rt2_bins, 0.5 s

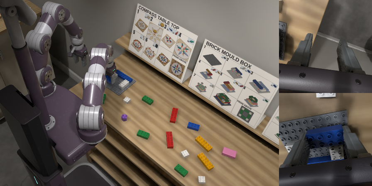R 471 162 49, 0 0 -100, -6 100 0, 62. L 394 322 131, 0 -1 -100, -19 98 -1, 48. Base. Camera -405 -883 1448, 49 44 -75, 69 -73 2

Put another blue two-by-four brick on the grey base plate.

0 128 128 118 128 128 128 112 128 128 128 128 128 128 123 128 128 128
